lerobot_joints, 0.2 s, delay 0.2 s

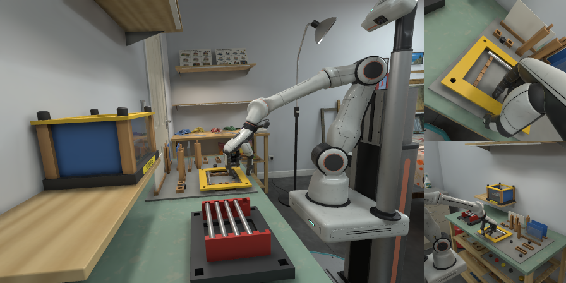R joints 17 -25 137 -1 47 -36, 421 -61 34, -15 0 -99, 99 -1 -15, 25, tips 21 34 176, 21 98 178, 9 62 105, -14 57 94, -30 55 85. Torso joints 356. Base. Camera 599 813 342, -7 -98 -18, -100 8 -5
{"j1.pos": 16.8, "j2.pos": -25.0, "j3.pos": 137.5, "j4.pos": -0.6, "j5.pos": 47.4, "j6.pos": -35.9, "grip.pos": 18, "thumb_x.pos": 20.9, "thumb_y.pos": 34.0, "thumb_z.pos": 176.1, "index_x.pos": 21.4, "index_y.pos": 97.9, "index_z.pos": 178.1, "middle_x.pos": 9.3, "middle_y.pos": 61.9, "middle_z.pos": 105.5, "ring_x.pos": -14.2, "ring_y.pos": 57.0, "ring_z.pos": 93.7, "little_x.pos": -30.3, "little_y.pos": 55.4, "little_z.pos": 84.7, "t1.pos": 355.8, "forward.pos": 0.0, "left.pos": 0.0, "turn_left.pos": 0.0}

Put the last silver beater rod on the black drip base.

{"j1.pos": 16.8, "j2.pos": -25.0, "j3.pos": 137.5, "j4.pos": -0.7, "j5.pos": 47.7, "j6.pos": -35.9, "grip.pos": 11, "thumb_x.pos": 21.0, "thumb_y.pos": 40.0, "thumb_z.pos": 177.1, "index_x.pos": 21.6, "index_y.pos": 88.5, "index_z.pos": 178.3, "middle_x.pos": 8.7, "middle_y.pos": 61.7, "middle_z.pos": 105.7, "ring_x.pos": -13.7, "ring_y.pos": 56.7, "ring_z.pos": 93.7, "little_x.pos": -30.0, "little_y.pos": 55.3, "little_z.pos": 85.0, "t1.pos": 355.7, "forward.pos": 0.0, "left.pos": 0.0, "turn_left.pos": 0.0}
